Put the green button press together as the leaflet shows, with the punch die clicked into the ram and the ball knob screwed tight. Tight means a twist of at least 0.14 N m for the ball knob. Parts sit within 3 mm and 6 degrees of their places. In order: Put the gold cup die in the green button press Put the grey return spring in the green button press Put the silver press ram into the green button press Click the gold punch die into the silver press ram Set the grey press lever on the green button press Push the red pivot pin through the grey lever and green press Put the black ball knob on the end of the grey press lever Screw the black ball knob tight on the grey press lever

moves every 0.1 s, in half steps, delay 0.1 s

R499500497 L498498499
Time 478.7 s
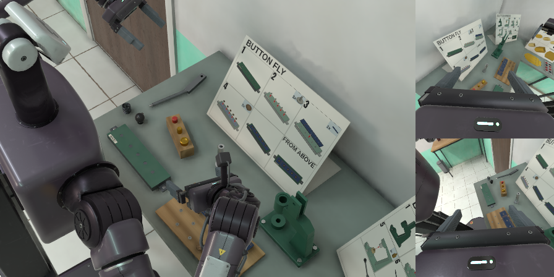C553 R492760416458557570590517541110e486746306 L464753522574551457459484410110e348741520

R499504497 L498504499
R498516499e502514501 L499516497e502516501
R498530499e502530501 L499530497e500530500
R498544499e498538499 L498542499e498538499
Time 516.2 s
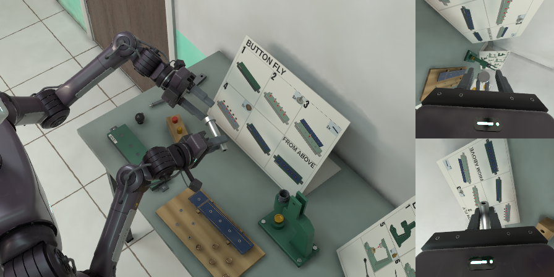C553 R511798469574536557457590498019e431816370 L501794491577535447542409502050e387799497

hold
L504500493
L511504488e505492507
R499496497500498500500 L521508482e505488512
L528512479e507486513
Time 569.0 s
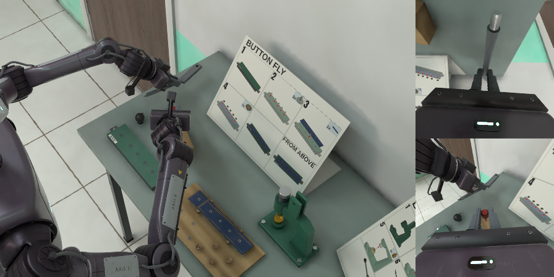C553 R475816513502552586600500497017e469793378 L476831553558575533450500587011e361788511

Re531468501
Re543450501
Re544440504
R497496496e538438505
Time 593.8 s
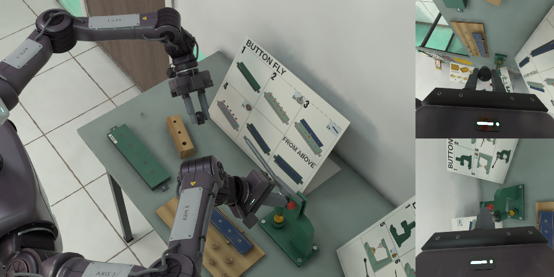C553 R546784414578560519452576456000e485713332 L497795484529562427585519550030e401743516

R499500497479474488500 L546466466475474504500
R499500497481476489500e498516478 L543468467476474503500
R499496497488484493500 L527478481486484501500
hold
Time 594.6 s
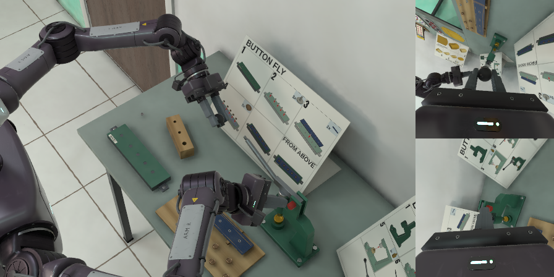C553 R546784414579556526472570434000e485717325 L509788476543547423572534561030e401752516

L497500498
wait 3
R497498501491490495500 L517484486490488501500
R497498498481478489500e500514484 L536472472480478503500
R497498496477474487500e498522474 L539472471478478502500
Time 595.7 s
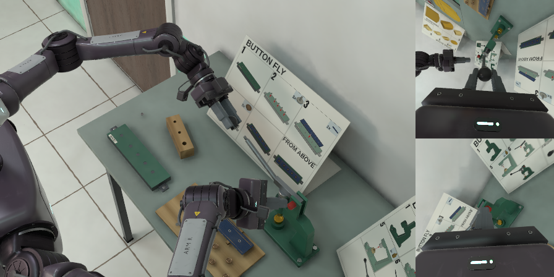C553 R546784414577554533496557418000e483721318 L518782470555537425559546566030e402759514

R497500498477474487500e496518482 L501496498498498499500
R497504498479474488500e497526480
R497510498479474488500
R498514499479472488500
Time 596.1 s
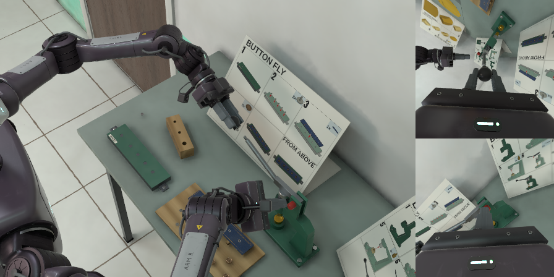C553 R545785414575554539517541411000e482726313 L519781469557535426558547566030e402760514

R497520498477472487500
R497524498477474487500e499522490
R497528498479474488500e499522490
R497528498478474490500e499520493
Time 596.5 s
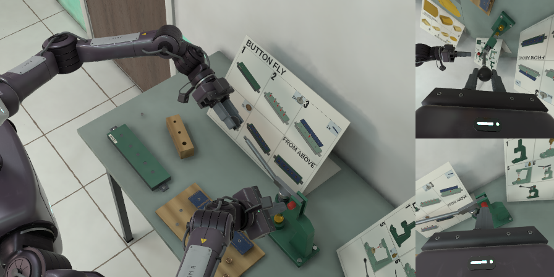C553 R545790413571554545538523411000e480729309 L519781469557535426558547566030e402760514

R497524498479474488500e502520497
R494522499483478490500e501512498
R497516498486482492500e502506501
R497510498490488494500
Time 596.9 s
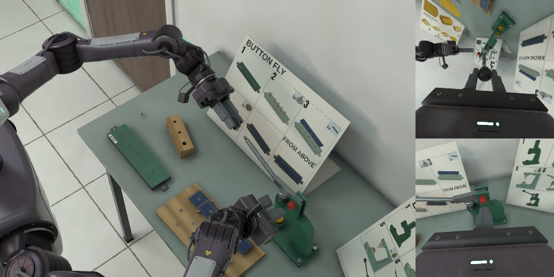C553 R545796413566556549556506417000e480733307 L519781469557535426558547566030e402760514

R496506500495494497500
R497502501498496499500
R498500499498498499500
hold
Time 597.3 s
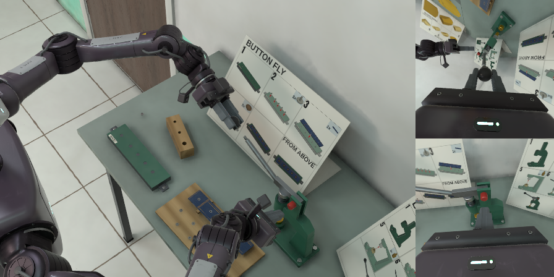C553 R545798413565557550561501421000e480734307 L519781469557535426558547566030e402760514

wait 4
L497498501
hold
hold
L496498500
hold
hold
R499498502 L499498497
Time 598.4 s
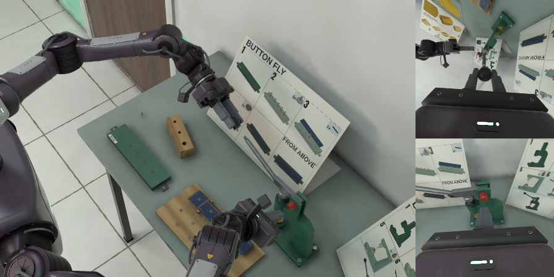C553 R545798413565557550561500421000e480734307 L519781470557535426558547566030e402760514

L500498496
R501498503 L501500494
R503498504 L500500491500498500500
R503498504 L501500489
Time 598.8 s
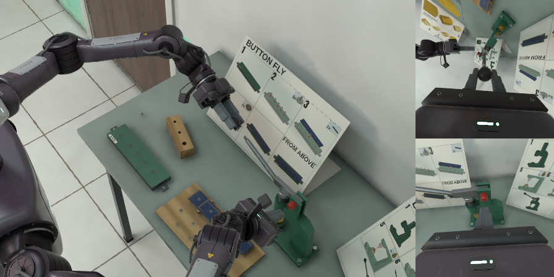C553 R545798413565557550561500421000e480734308 L520781469557535426558547566030e402760514

R503498504 L503500490
R503498504 L503502490
R503500504 L501502489502498501500
R503500504 L501500489
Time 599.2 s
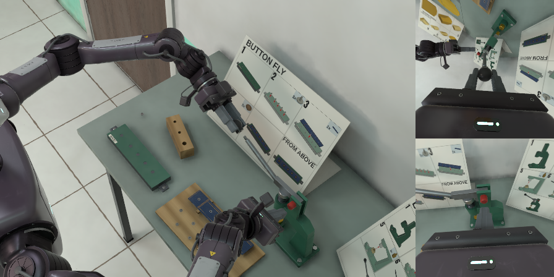C553 R547798414565557550561500421000e481733309 L521781467558535426557547567030e403761513

R503498504 L503500490
R503496504 L502500492501500498500
R504498505 L502502492
R503498504 L502502492
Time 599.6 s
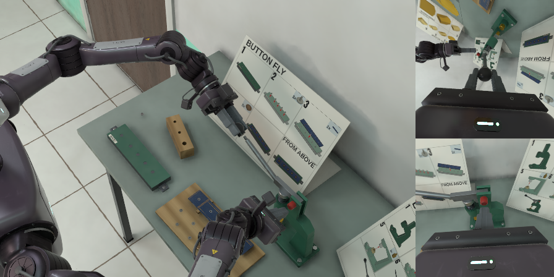C553 R548798415565557550561500421000e481733310 L522782465558536427557547568030e404762512

R501498503 L504502493
R500498500 L503502495
L501502494
R500498500 L503500495
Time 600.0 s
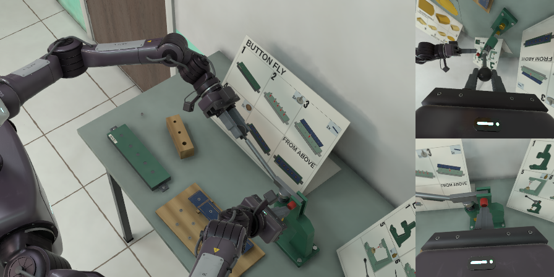C553 R549798416565557550561500421000e482733311 L523783463558535427557546568030e405762511

R499498502 L502500497
R499498502 L501500498
R499498502 L500500500
R501498503
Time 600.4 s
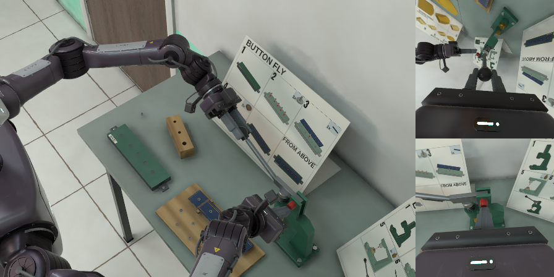C553 R549798416565557550561500421000e482733311 L524783462558535427557546568030e406762511

hold
hold
L500500500513508484500
L501500498529516464500
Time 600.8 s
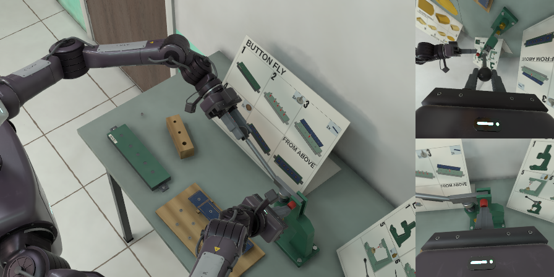C553 R549798416565557550561500421000e482733311 L524783463558535427558545568030e407762511

L499500497544526445500e496474507
L498500499558534429500
L498500499563536423500
L498500499564536421500
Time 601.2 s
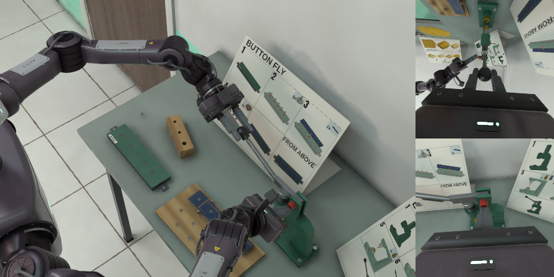C553 R549798416565557550561500421000e482733311 L524783462558535426581488558030e406757512

L500500500564536421500
L500500500564536421500
L500500500564536421500
L500500500562536420500
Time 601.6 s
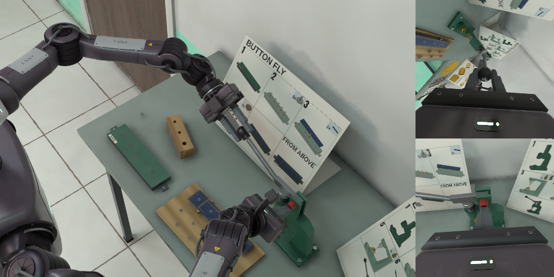C553 R549798416565557550561500421000e482733311 L524783462558535426564424514030e405752514

L500498500562536420500
L498498499564536421500e506468501
L498498499564536421500
L498498499561538422500
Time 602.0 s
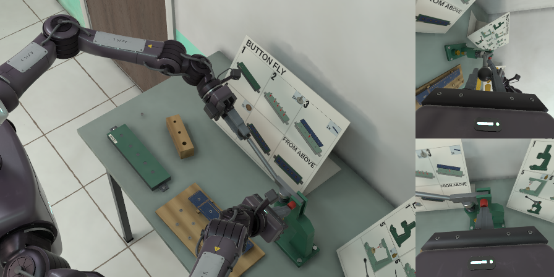C553 R549798416565558550561500421000e482733311 L525783462558535427506408461030e405745514

L498500499561538422500
L498498499564538421500
L498498499564536421500
L498500499561538422500
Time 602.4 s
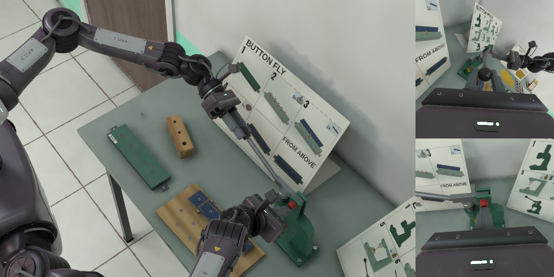C553 R549798416565558550561500421000e482733311 L525783462558535427445451433030e405740514

L500500500561538422500e518474485
L500498500560536424515
L498498499550528439509
L498498499536520456500
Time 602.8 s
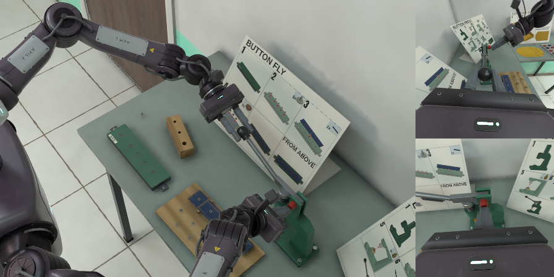C553 R549798416565557550561500421000e482733311 L525783462558535426418521446030e408733512

L500498500520510477500
L497500501507502492500
L497500501
hold
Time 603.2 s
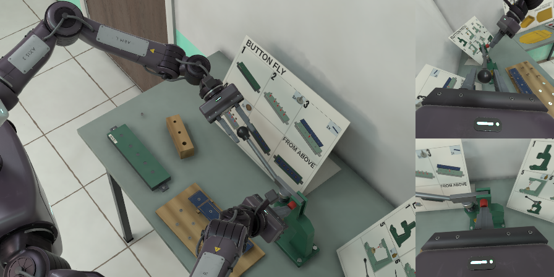C553 R549798416565557550561500421000e482733311 L525783462558535427420540456039e408731511

L497498501
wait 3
L497498501487494516500
L497498501473484533500
L497500501459474550500
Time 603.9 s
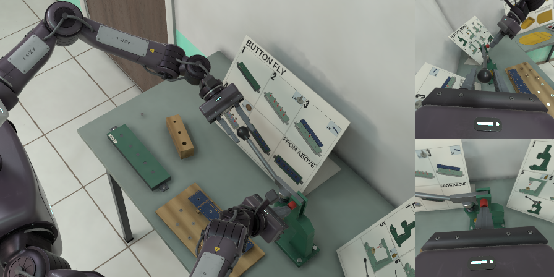C553 R549798416565557550561500421000e482733311 L525783462558535426419534453039e408732511

L496500500447468567500
L497498501441466573500
L497498501441464573500
L497500501442464571500
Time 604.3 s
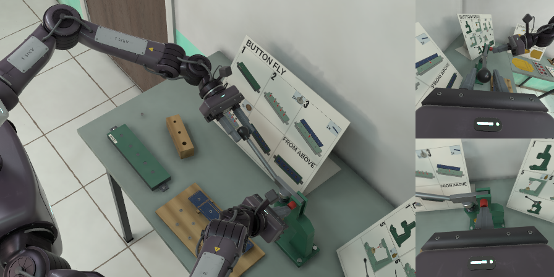C553 R549798416565557550561500421000e482733311 L525783462558535426430475433039e406737513

L497498501442464571500
L497498501441466573500
L497498501441466573500e504522497
L497500501441464573500
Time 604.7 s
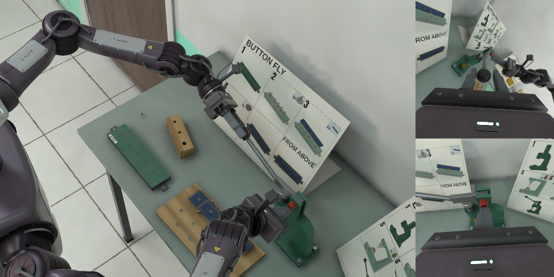C553 R549798416565557550561500421000e482733311 L525783462558535427478420444039e405743514

L498498499441464573500
L497500501441464573500
L497498501441464573500
L497498501441466573500
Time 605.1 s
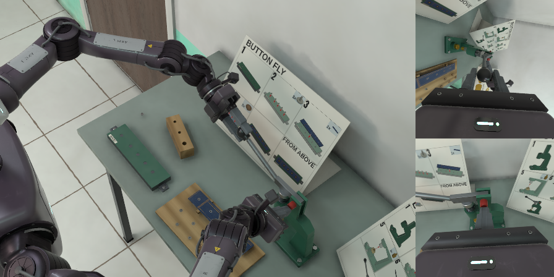C553 R549798416565557550561500421000e482733311 L525783462559535427538409487039e405748514

L498498499441466573500
L498500499441464573500e507518492
L497500498441464573500
L496498500441466573500
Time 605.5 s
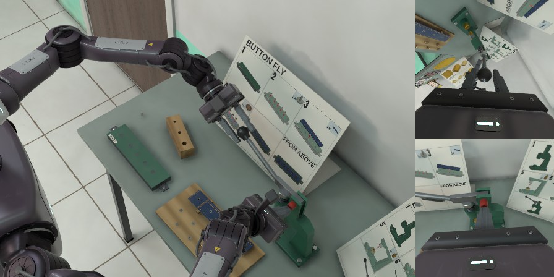C553 R549798416565557550561500421000e482733311 L525784462559535427577449537039e405754514

L497498501441466573500
L497498501441464573500
L497500501443466569487
L498500499453472556500
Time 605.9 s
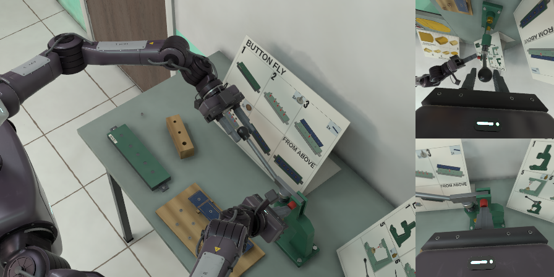C553 R549798416565557550561500421000e482733311 L525783462558536427573517567039e406759512

L497498501466480541500
L496496500483490523500
hold
L498498499
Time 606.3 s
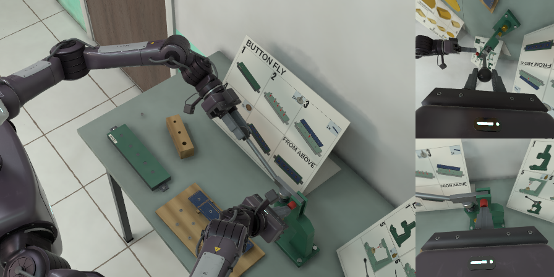C553 R549798416565557550561500421000e482733311 L525783462558536427550555567030e407763510

hold
L497500501501500498494
hold
hold
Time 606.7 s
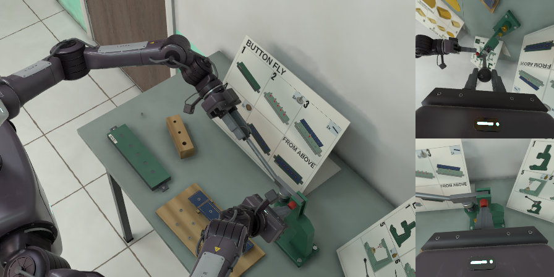C553 R549798416565557550561500421000e482733311 L525783462558536427550555567030e407762510

L497498501500500500500
hold
L498498499502502497500
L498498499511508483500
L498498499525514468500
L498498499541524450500
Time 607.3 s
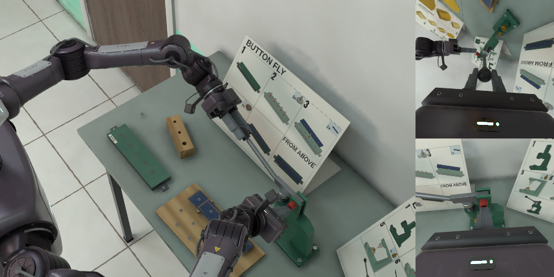C553 R549798416565557550561500421000e482733311 L525783462558535427555550567030e407762510

L497498501553532433500e498474508
L497500501559534427500
L497500501559534427500
L497498501559534427500
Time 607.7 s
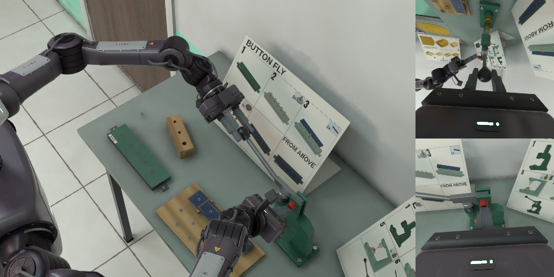C553 R549798416565557550561500421000e482733311 L525783462558535427580493560030e406758512

L497498501559534427500
L497498501559534427500e504472505
L498498499560534426500
L498498499560534426500
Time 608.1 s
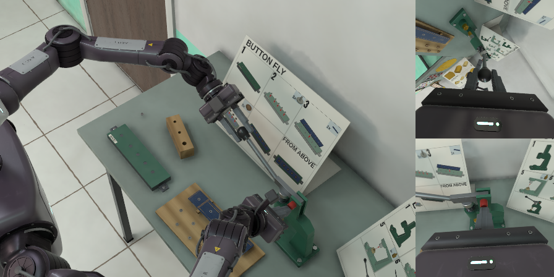C553 R549798416565557550561500421000e482733311 L525783462558535427569431522030e405752514

L497500501559536427500
L497500501559536427500
L498498499559534427500
L498498499559534427500e509466496
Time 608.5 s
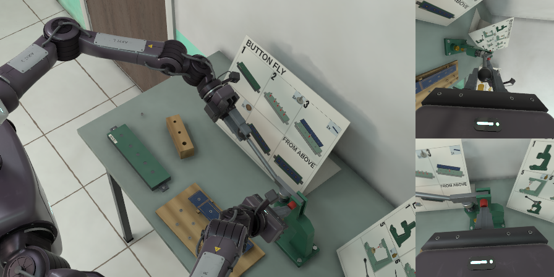C553 R549798416565557550561500421000e482733311 L525783462558535426519406471030e405747514

L498498499559534427500
L498500499560534426500
L497500501560534426500
L497500501559534427500
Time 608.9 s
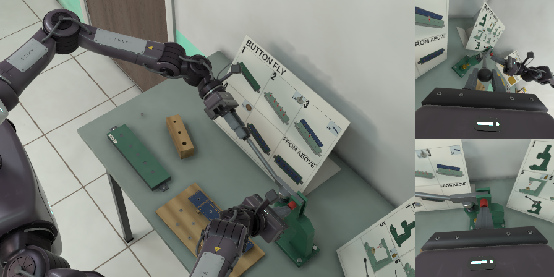C553 R549798416565557550561500421000e482733311 L525783462558534426459434437030e406740514

L500498500560534428500
L500498500560534428500
L499498502558534429514
L499500502546526441508
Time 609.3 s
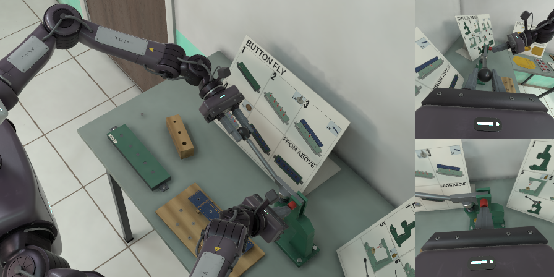C553 R549798416565557550561500421000e482733311 L525783462557535426421499438030e407735512

L498498499532518458500
L498498499517510477500
hold
hold
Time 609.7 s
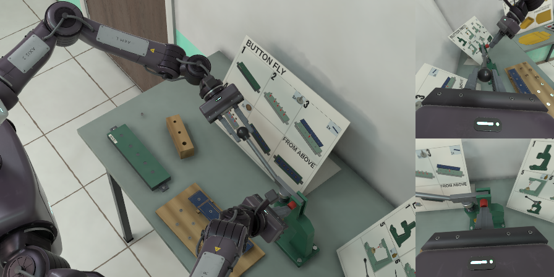C553 R549798416565557550561500421000e482733311 L525783462557536426419539456030e409732511

hold
hold
hold
hold
L497498501488492514500
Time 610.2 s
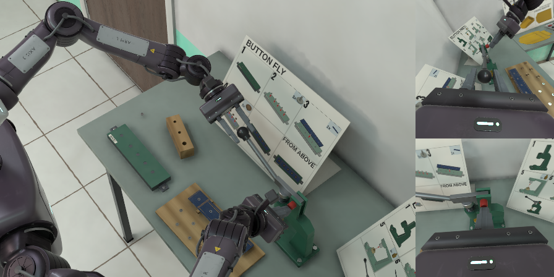C553 R549798416565557550561500421000e482733311 L525783462558535426419539456038e409732511

L497498501473484533500
L497498501458474552500
L497498501447468567500
L497498501442466571500
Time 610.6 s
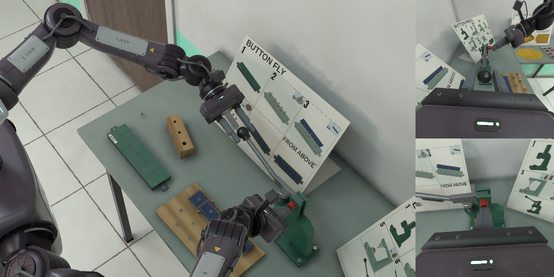C553 R549798416565557550561500421000e482733311 L525783462558535426421502439038e407734512

L497498501442464571500
L497500501441464573500e499522502
L497498501441466573500
L497498501441466573500
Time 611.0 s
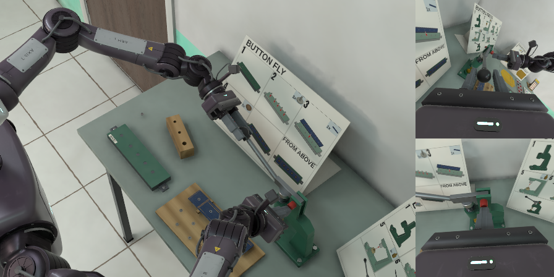C553 R549798416565557550561500421000e482733311 L525784462558535427457437436038e406739514

L497498501441464573500
L497500501441464573500
L497498501441464573500
L497498501441466573500
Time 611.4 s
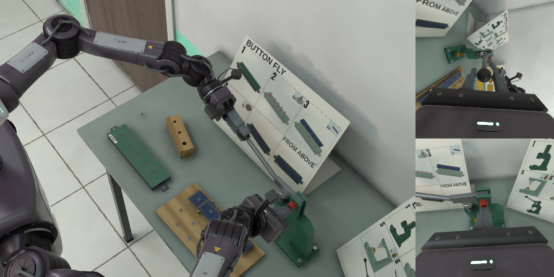C553 R549798416565557550561500421000e482733311 L525783462558535427517406469038e405745514

L497498501441466573500
L498500499441464573500
L497500501441464573500e507518495
L497498501441466573500
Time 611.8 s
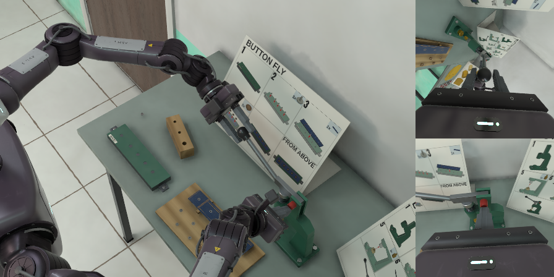C553 R549798416565557550561500421000e482733311 L525783462559535427567428520038e405752514

L497498501441466573500
L497500498441466573500
L498498499441464573500
L497498501441464573500
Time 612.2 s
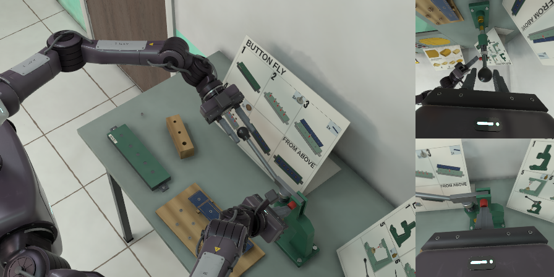C553 R549798416565557550561500421000e482733311 L525783462558535427580490559038e406756513

L496498500443466569487
L496498500455474557500
L497500501466482541500
L498498499481490522500
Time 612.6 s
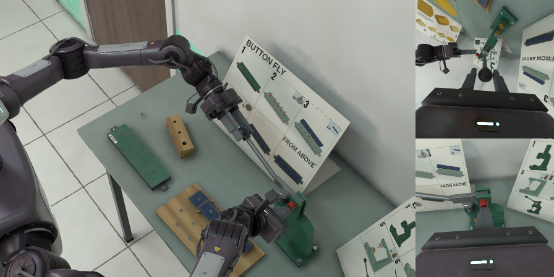C553 R549798416565557550561500421000e482733311 L525783462558536427555549568038e407762511

hold
hold
L497498501
L497498501501500498494
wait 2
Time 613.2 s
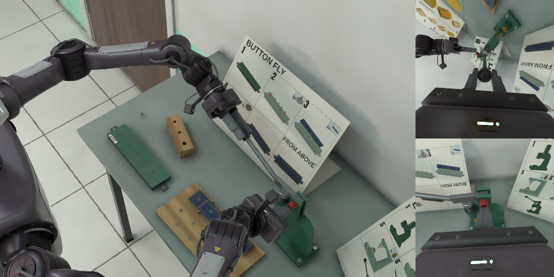C553 R549798416565557550561500421000e482733311 L525783462558536427550555567030e407763510

L497498501513506484500
L497498501527516467500
L497500501541524447500e498478508
L497500501553532433500
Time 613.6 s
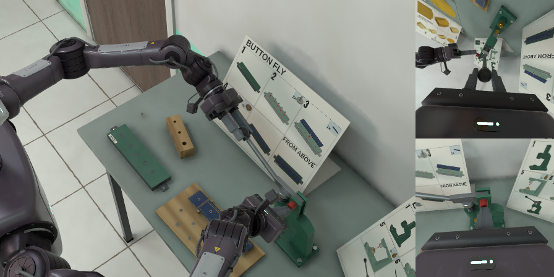C553 R549798416565558550561500421000e482733311 L525783462558535427568528568030e406760511

L497498501558534429500
L497498501559534427500
L497498501560534426500
L497498501559534427500
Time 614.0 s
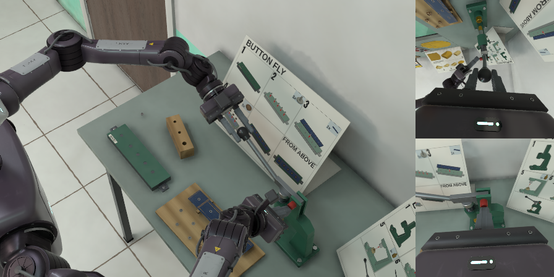C553 R549798416565557550561500421000e482733311 L525783462558535427580459544030e405755513

L499498502559534427500
L499498502560534426500
L498498499560534426500
L498498499557534426500e504472500
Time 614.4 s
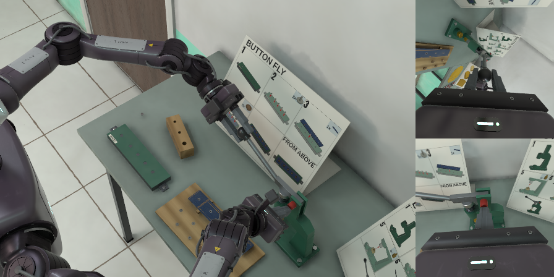C553 R549798416565557550561500421000e482733311 L525783462558535427554416502030e405751514

L498498499557536426500
L498498499559536427500
L497498498559534427500
L496498500559536427500
